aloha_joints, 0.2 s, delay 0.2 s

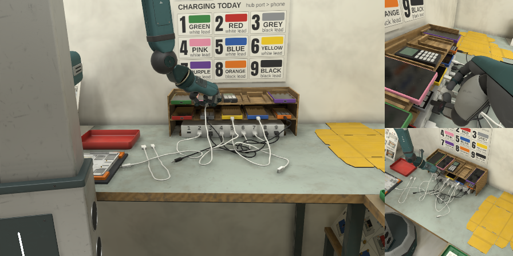R joints 68 47 127 -42 48, 282 -463 940, 53 -14 -84, -25 -97 0, 1, tips 18 35 106, 18 57 108, 6 45 62. Torso joints 766. Base. Camera -742 -263 1178, 95 -14 -29, -15 -99 -3
[1.193, 0.817, 2.224, -0.741, 0.830, 0.02, 0.018, 0.035, 0.106, 0.018, 0.057, 0.108, 0.006, 0.045, 0.062, 0.766, 0.000, 0.000, 0.000]

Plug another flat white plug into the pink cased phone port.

[1.191, 0.814, 2.225, -0.740, 0.832, 0.00, 0.019, 0.044, 0.101, 0.021, 0.047, 0.102, 0.006, 0.045, 0.061, 0.766, 0.000, 0.000, 0.000]
